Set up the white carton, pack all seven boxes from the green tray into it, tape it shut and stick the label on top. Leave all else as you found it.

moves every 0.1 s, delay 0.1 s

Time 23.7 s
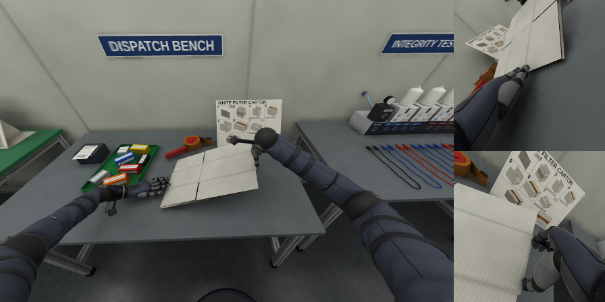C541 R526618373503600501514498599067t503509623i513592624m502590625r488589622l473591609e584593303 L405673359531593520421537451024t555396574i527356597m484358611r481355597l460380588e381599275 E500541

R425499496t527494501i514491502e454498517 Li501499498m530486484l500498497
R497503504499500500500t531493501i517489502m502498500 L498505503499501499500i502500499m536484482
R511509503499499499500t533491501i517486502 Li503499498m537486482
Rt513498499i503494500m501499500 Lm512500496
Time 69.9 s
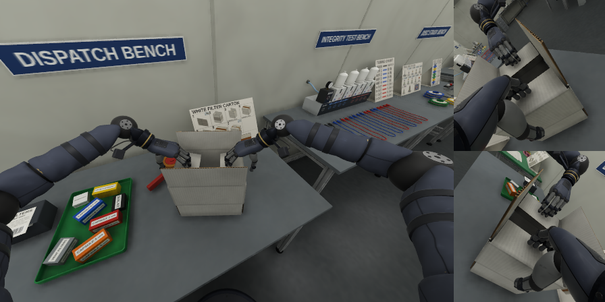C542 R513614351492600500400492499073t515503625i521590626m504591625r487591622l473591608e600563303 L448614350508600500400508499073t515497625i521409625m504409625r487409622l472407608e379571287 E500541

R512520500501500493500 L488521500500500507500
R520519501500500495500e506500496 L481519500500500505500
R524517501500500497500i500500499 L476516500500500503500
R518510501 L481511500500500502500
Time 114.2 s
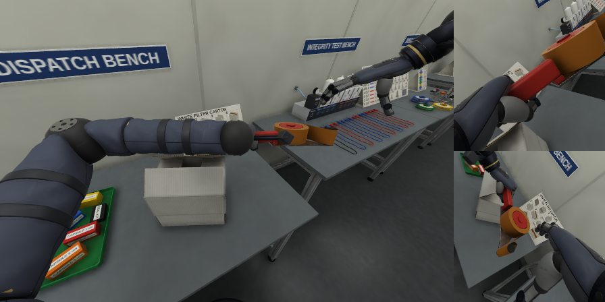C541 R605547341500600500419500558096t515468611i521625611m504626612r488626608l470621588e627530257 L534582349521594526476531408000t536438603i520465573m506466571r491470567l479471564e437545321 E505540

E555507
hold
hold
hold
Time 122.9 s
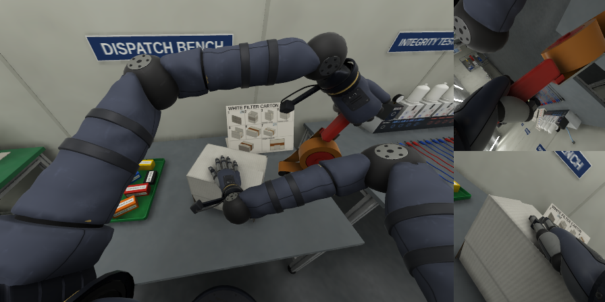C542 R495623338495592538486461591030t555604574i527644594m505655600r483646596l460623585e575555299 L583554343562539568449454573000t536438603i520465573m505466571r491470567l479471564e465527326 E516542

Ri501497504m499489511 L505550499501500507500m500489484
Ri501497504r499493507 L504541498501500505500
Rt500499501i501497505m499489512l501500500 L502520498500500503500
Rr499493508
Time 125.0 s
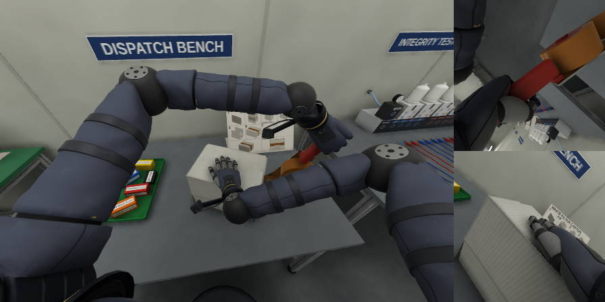C542 R494623338494592539486461591030t555604574i527644597m505653602r483644598l461623585e574555299 L573570343560540569451450572000t536438603i520465573m505466571r491470567l479471564e456530329 E516542

hold
Rm499488512r498494507 L494499504
Rr498494506 L496495503
L498489502
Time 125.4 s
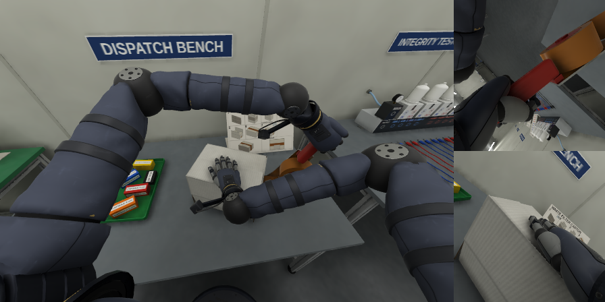C542 R495623338494592539486461591030t555604574i527644597m505653602r483645598l461623585e574555299 L572569344561540569450452572000t536438603i520465573m505466571r491470567l479471564e454531329 E516542

Rr498494506 L498487502502501508500r497491482e507488495
L498486502e507488495
L497484502501501506500e504488495
Ri499495505 L495482503501501504500
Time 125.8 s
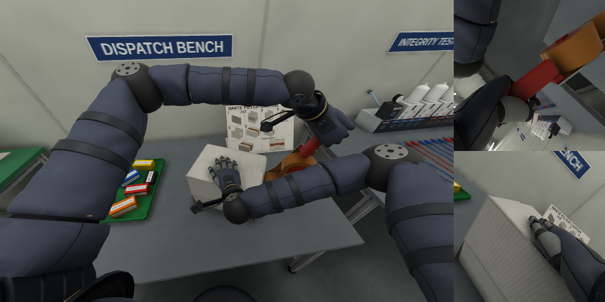C542 R495623338494592539486461591030t555604574i527644597m505654602r482645598l461623585e574555299 L573562343561540569451452572000t536438603i520465573m505466571r491470567l479471564e454528328 E516542

L493480504500501502500
L489481505499501500500i501491478
Rr499495505 L484484506499500498500m500489484
Rm499487512 L479489508499500496500
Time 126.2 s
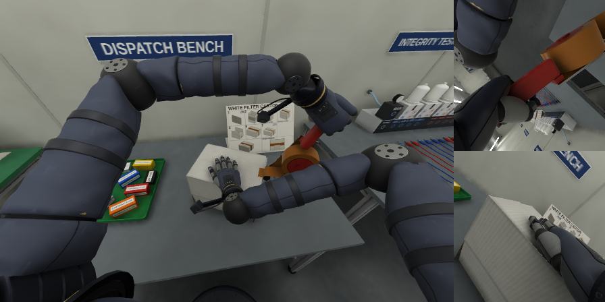C542 R495623338495592539486461591030t555604574i526643597m504654602r482645598l461623585e575555299 L569554345563537568448456573000t536438603i520465573m506466571r491470567l479471564e449527328 E516542

L472493510498501495500
L465497512497501495500r498490482e461513502
L459499514497500495500m499489484e456514499
R500506498 L461502514499500498500e462515498
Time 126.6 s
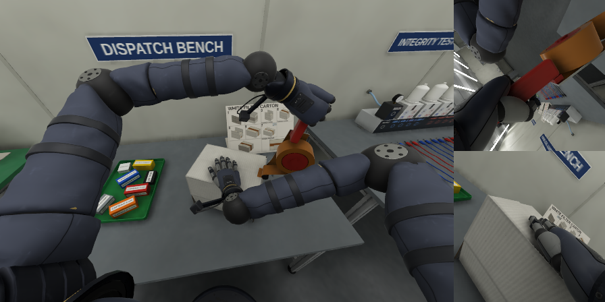C542 R494623338494592539485461591029t555604574i527643597m505653602r483644598l461623585e574555299 L556549348569530567441469575000t536438603i520465573m506466571r491470567l479471564e431533330 E516542

R497495495494502499500 L475507511500501503500l498489482e480508498
R494487488 L489509507
R491488474m497490509r499499501
R490493463i500501499m498492507r501504496
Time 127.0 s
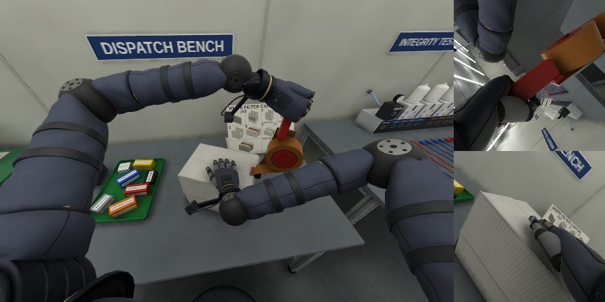C542 R492618331495593535486464592023t555604574i526639601m503644611r481640603l461623585e573552298 L550550350569530566441470575000t536438603i520465573m506466571r491470567l479471564e427535328 E516542

R489501461i500504496m500496504r501505495e489520503 Le502497500
R489510467m500499501e492536501
R494520482i500503497m501501500e499545497 L500499499501501502500
R498524494m501500500e504539495
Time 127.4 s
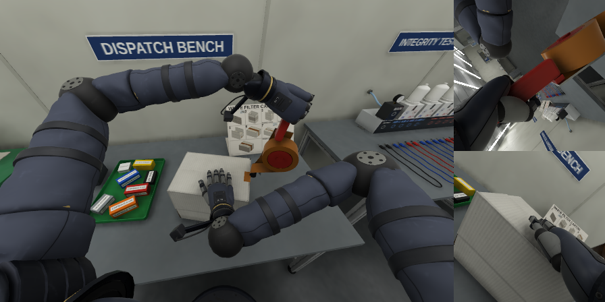C542 R488621318495593536487464592029t555604574i526643597m502652604r482645598l461623585e570566299 L550551350569530566443467575000t536438603i520465573m506466571r491470567l479471564e427535329 E516542

R501517498m503496504e504522496
R501511499r500499501
Rt502499500i500497504m503491510l499500500 L498499501499500500500
R500508499i500496505
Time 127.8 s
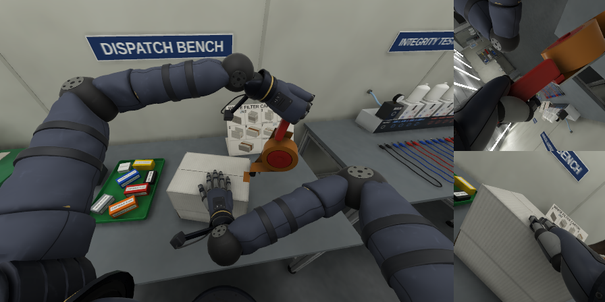C542 R488624318495592538487462592033t556604574i527647593m502656598r482648594l461623584e570571298 L550551350569530566443467575000t536438603i520465573m506466571r491470567l479471564e427535329 E516542

Rt503499501i500495505m504490511r500496504l499499502 L505503499500499501500m498489484
Rt504499501i500495506r500496505 L517512495501497505500
Rt501500501m504489512r500495506 L526520490501496509500
Rt498501501m504488512 L530522488501495510500
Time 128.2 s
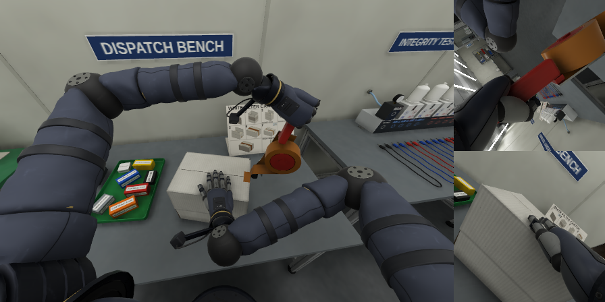C542 R488624318495592538488461591032t558603574i527646594m503656599r482647595l460623585e570571298 L557556348564534569443462572000t536438603i520465573m505466571r491470567l479471564e435531329 E516542

Ri500494506m504488513r500494506l500498502 L526521489501495509500
Rt497501501m504488513r500494507 L518521491502495509500e531486496
Ri500494507m504487513l500499501 L512522492502495509500m499489484e527487495
Rt499500500i500495506r499494506 L511521492501496510500e526491495
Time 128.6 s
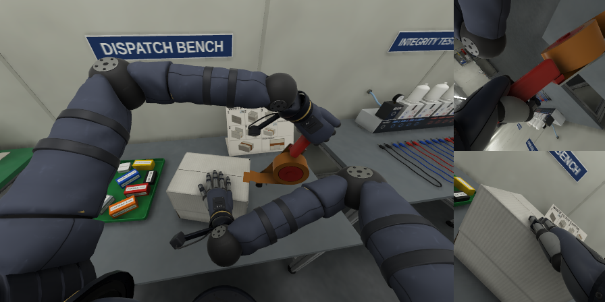C542 R488623319495592539488461591031t555604575i527645595m503655600r483646596l460622586e569571298 L565566344554539575443452566000t536438603i520465573m505466571r491470567l479471564e449525327 E516542

Ri499494506m505487513r499494506 L505518494501497509500
Rt501500500i499494507m505487513r499494506l500500499 L491509498500498505500
Rr499494507 L479502502
Rm504487513 L474500504
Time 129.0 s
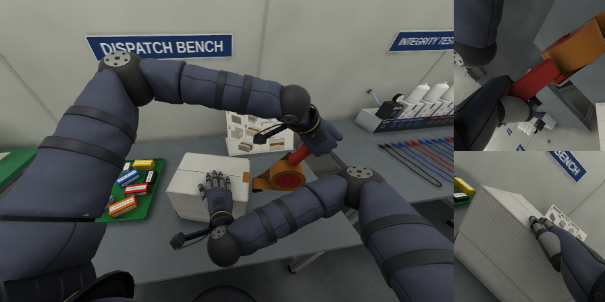C542 R487623319495592539487461591030t556604575i528644596m504654601r483645597l460622585e569571298 L563571343548542577444447564000t536438603i520465573m505466571r491470567l479471564e450524327 E516542

Ri498494507 L477500504r499490482
Rm504487513 L483501504
Ri498494506m503486513r497494506 L488502503
Ri497494506 L492502502
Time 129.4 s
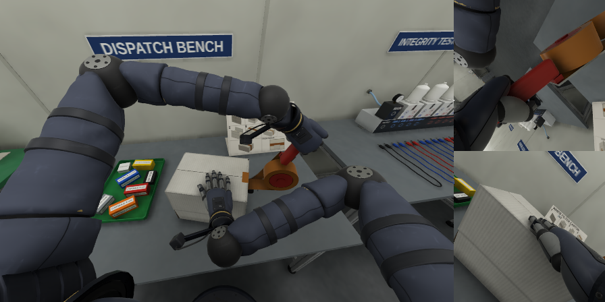C542 R487623318495592539487460591030t556604575i529644596m506654601r484645597l460622585e569570298 L557570344550540577442450564000t536438603i520465573m505466571r492470567l479471564e442526328 E516542

L494499502
Ri496494506r496494506 L496494501r498490482e504489496
Rm502486513 L498489501e506486495
Ri496494506 L499487501i500491478l499489481
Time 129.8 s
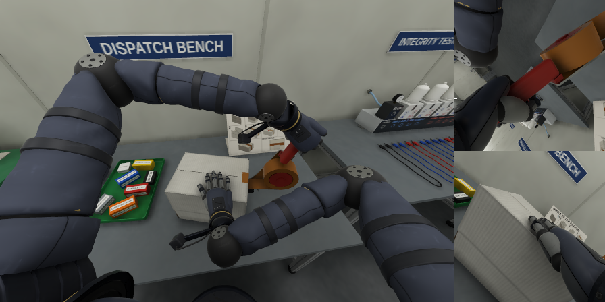C542 R487623319495592539487460591029t556604575i528643597m505653602r483644598l460622585e569570298 L557567344550540577441451564000t536438603i520465573m505466571r491470567l479471564e442524327 E516542

L498486501
Ri496494506m502487513r496495506 L497484501501501506500
L495481502500501503500m500490484r497491482
L490478503499501500500
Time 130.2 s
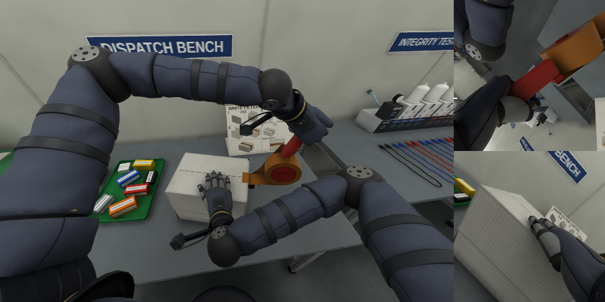C542 R487623318495592539486460591029t556604575i527643597m505654602r483645598l460622585e569571299 L557560344551539577441451564000t536438603i519465573m506466571r491470567l479471564e441522326 E516542

Rr497493507 L485478503499501497500l498489481
Ri497494507r497492507 L480479503499500495500i501491478e475499496
L477482504498500493500e470501495
Rr497495504 L474487505498501493500
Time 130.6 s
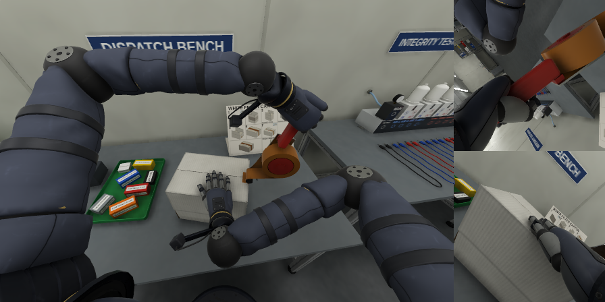C542 R487623318495592540487460591029t556604575i526643597m504653602r482644598l460622585e569570298 L549551345555534576436459565000t536438603i520465573m506466571r491470567l479471564e430522325 E516542

Ri498494506 L473494505498501493500m499489484l498489482
L474501505498500495500
L478503505499500497500
Rr498496505 L482502504499500497500
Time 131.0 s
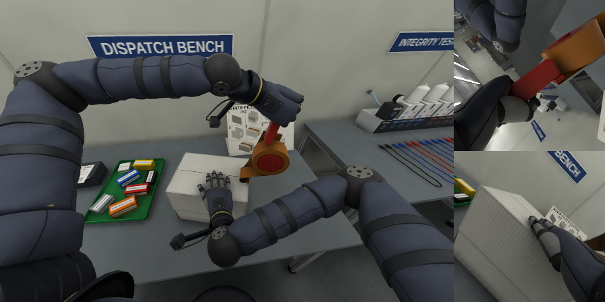C542 R488623318495592539487460591029t556604575i526643597m504653602r481644598l460622585e570571298 L538549347558530575433466566000t536438603i520465573m506466571r491470567l479471564e416528323 E516542

Rm503487512r499496505 L487503503
Rr499495506 L494504503r498490483
Ri498494506r499495505 Lm498489484
Ri499494506
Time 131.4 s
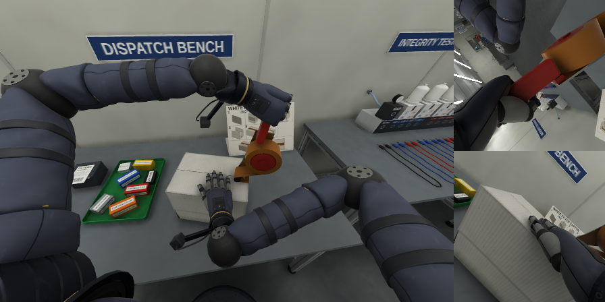C542 R488623319495592539487460591029t556604575i526643597m504653602r481645598l460622585e570571299 L534549347559530575432467566000t536438603i520465573m506466571r491470567l479471564e413530322 E516542

hold
R502505500r499496505
R502492500
R502483498m502487512 L500503502
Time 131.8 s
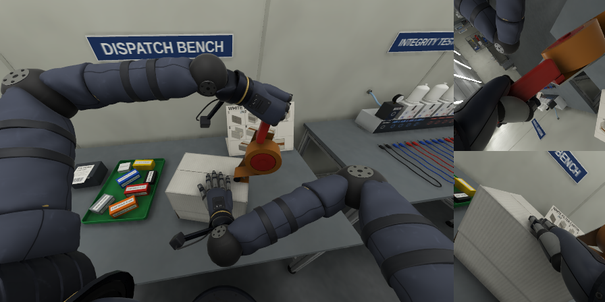C542 R488621318495593537487462592026t556604575i526640600m506650606r481642601l460622585e570569298 L534549347558531575432467566000t536438603i520465573m505466571r491470567l479471564e413530322 E516542

R500483493i499498502r501500499e500491501
R496489488497499500500i501504496m500496503r501503497e496497501
R487496484499495500500i501505495m498506495r501504495e494515499 Li501490479
R481500481499492500500m498509492e492529496 Lm499489484
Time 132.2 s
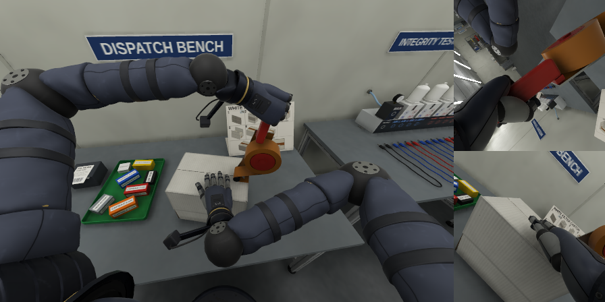C542 R485616313494594534484465592023t556604575i526641599m506643612r482644599l460622585e569570298 L534549347558530575433467566000t536438603i520465573m505466571r491470567l479471564e413530322 E516542

R480502481499491500500i501502498m498510491e491532494
R484504484500492500500m499507493r501499500e493531492
R491509489r500503496e496530491
R497515494e500529489 Le498501499
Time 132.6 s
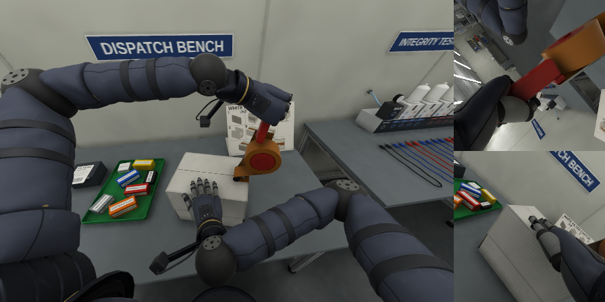C542 R478618306491594533474466590029t556604575i527643597m504653602r483641603l460622585e566584295 L534549347559530575433467566000t536438603i520465573m505466571r491470567l479471564e413530322 E516542

R500521498e504529487 Ll498489481
R500520500e505524488 Lr499490482
R501515500
R501511500l500499501
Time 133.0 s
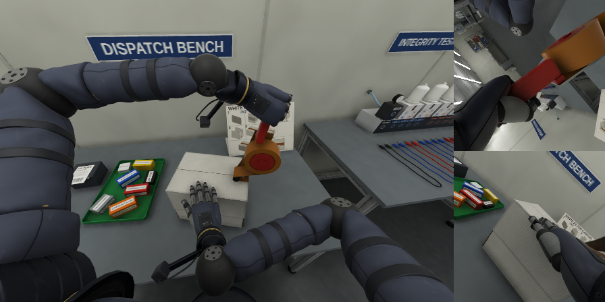C542 R478624306490593536474463589033t556604575i527646593m504657598r482647595l460623584e566593292 L534549347558530575433466566000t536438603i520465573m505466571r491470567l479471564e412529322 E516542

Rr500496504l500499501
Ri500496505m500496505r500496504 Lm500489484
Ri500495506m500495506r500495504l500500501 L492502503499500496500
Rl500498503 L472499507498499491500
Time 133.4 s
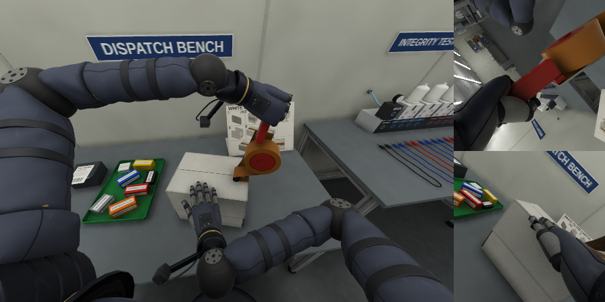C542 R478624306490592537474462589033t556604575i527646593m504657598r482648594l460623584e566593291 L533549347559530575432467566000t536438603i520465573m506466571r491470567l479471564e411530322 E516542

Ri499494507m500494507r500496503l500499502 L454498511497499487500r498491482
Rm500493508r500495504 L448499511497500486500e448533474
Ri499493508m500492509r500493506 L450501510498500487500e454532471
Ri500492509m501492509r500496505 L453503510498500487500m499489484e458536469
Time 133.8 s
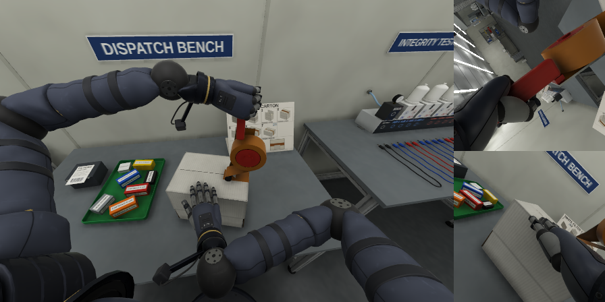C542 R478624306490592537474462589032t556604575i526646594m504656598r482646594l460623585e567593291 L513546351563522575427483566000t536438603i520465573m506466571r491470567l479471564e391542312 E516542

Rm501491510r500496505 L453505510498500487500e463537467
Ri499492509r500496505 L452506511499500488500e467531465
Ri499491509m500490510r500496506 L451508511499500488500e471524463
Ri499491509m500490511r500496506e501503498 L452510510499500488500r498491482e475518462
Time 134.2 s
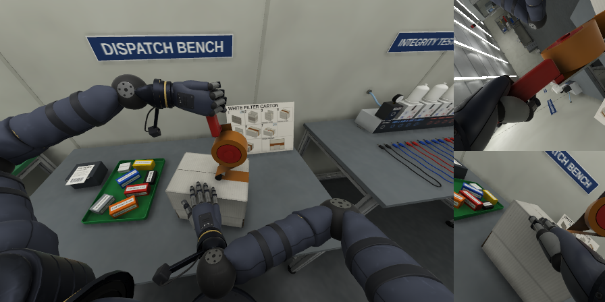C542 R478623306489592537475461589031t556604575i527645595m504655599r482646595l460623585e567593292 L491544355566512574425499566000t536438603i520465573m506466571r491470567l479471564e376554297 E516542

Ri499491509 L459510509499501490500e482512467
Rr500495505l500500499e501502498 L473509508500501494500m498490483e490508480
Ri499491509m500490511r500495505 L486508506501500498500l499489481e496508489
Ri499491510m501489511l500500499e502501499 L491508505501500499500e497510494
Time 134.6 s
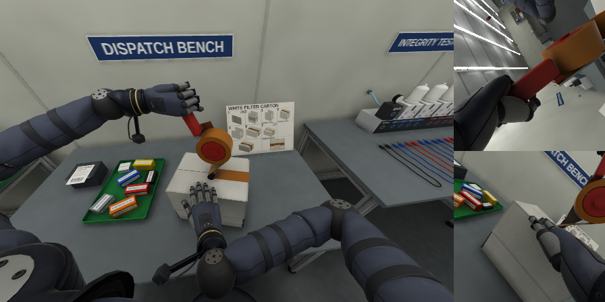C542 R478623306489592538475461589030t556604575i527644596m504655600r482645596l460623585e567594291 L478545357567506574426510566000t536438603i520465573m505466571r491470567l479471564e371559287 E516542

Rr500496505 L490507505502500499500e499512494
L489507505502500500500e499512495
Ri499491509m500489511r500495506l500500501 L488507505501500500500r497491482l498489481e498514493
L489508505501500499500e498514493
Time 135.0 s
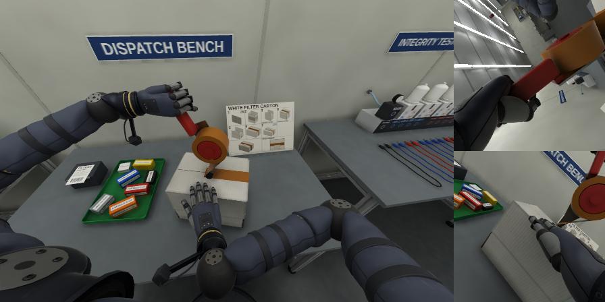C542 R478623306489592538475461588030t556604575i527644597m504654601r482645597l460623585e567594291 L474546357567503574426514566000t536438603i520465573m505466571r491470567l479471564e370564285 E516542

L489508504m499489484e498511493
Rm500489511 L484508505501500499500e498514491
L477509507501501497500e500524490
L472510508500500496500e503533489
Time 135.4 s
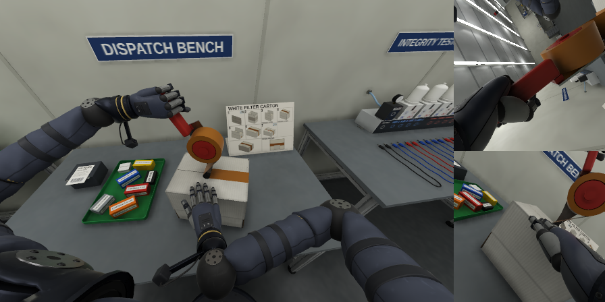C542 R478623306489592538474461588029t556604575i527643597m504654601r483645597l460623586e566594291 L466547358567499574428519566000t536438603i520465573m505466571r491470567l479471564e370572281 E516542

L467511508500500495500e507540489
Rm500489511 L460513509500500493500r498490482e514550489
L455515510499500492500e521554491
L453516510499500491500e525549495
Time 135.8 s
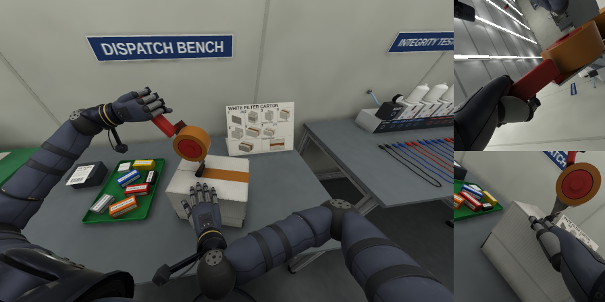C542 R478623306489592538475460588029t556604575i527643597m504654602r482645598l460623586e566594291 L449550361566491574431530566000t536438603i520465573m505466571r491470567l479471564e377594277 E516542

L454517510499500491500e528543500
Rm500489512 L455518510499500492500m500489484e530537505
Rr500496504 L456519510499500492500e530530509
L457520510499500492500e530524512
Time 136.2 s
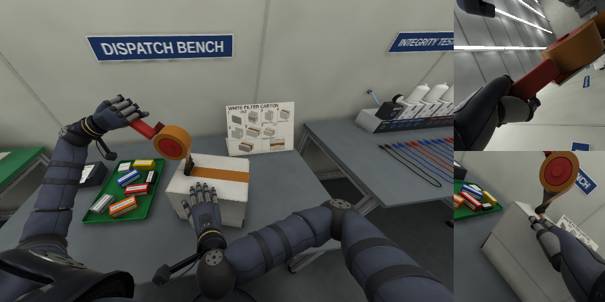C542 R478623306489592538475460588029t556604575i527643597m504654602r482645598l460623586e566593291 L429555364564480574438544565000t536438603i520465573m506466571r491470567l479471564e390611279 E516542

Rm500487512 L458521510498499492500r498490482e529518516
Rm500486513 L459522510498500492500e523511516
Ri499492508m500487512 L464519509499500494500e510501512
Rm500489511 L474510507
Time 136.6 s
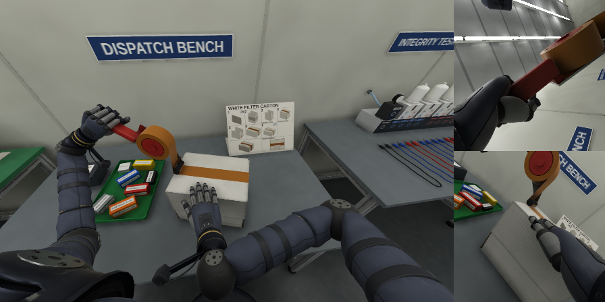C542 R478623306489592538475460588029t556604575i527643597m504653602r482644598l460623586e566593291 L411562367560472575446556563000t536438603i520465573m506466571r491470567l479471564e400616285 E516542

L484505504500500502500e498494508
Ri499493507r500497504 L492506503m499489484e503498507
Rm501489511 L497508502e505501504
L501509502
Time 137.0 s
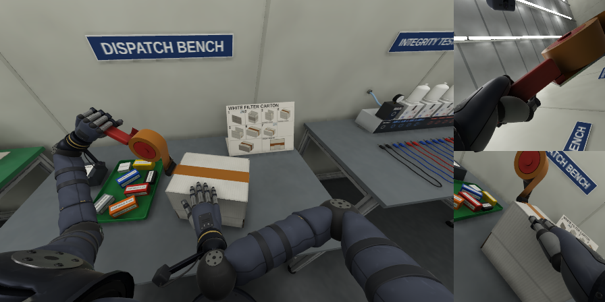C542 R478623306489592538475460588029t556604575i527643597m504654602r482645598l460623586e566593291 L406565368560473575445554564000t536438603i520465573m506466571r491470567l479471564e400615287 E516542

Rm501489511r500497503 L505508501
L511506500m498489484
L514504499
Rr500496504 L511503499499500498500i501490480
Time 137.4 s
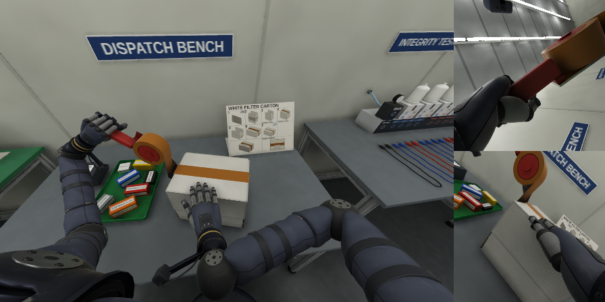C542 R478623306489592538475460588030t556604575i527643597m504654602r482645597l460623586e567593291 L410568368560473575444553564000t536438604i520465573m505466571r491470567l479471565e403617286 E516542

Rm501488510 L507505500
L505510501
Rm501488511 L504514501
Rm501487512 L503515501
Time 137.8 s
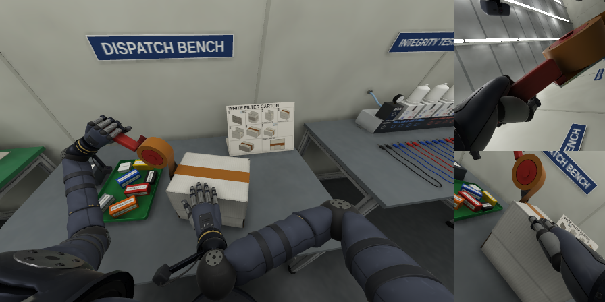C542 R478623306489592538475460588029t556604575i526643597m504653601r482645597l460623586e567594291 L412571367561474575444552564000t536438604i520466573m505466571r491470567l479471565e404618285 E516542

L504513502
L505507502498500497500m499489484
L509499501499500500500
Rr501497504 L516489499500500506500e496499496
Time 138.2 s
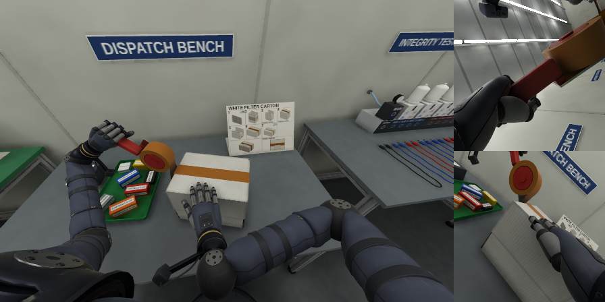C542 R478623306489592538475460588029t556604575i526643597m504653601r482645597l460623586e567594291 L413574367562475575442550564000t536438604i520466573m505466571r491470567l479471565e405619285 E516542

Ri500493508 L522482498500499511500e491496497
Rm501487512 L526479497501499513500e491494499
Rm501487513 L529479496502500514500e490492501
Ri499494507 L532481496502500515500
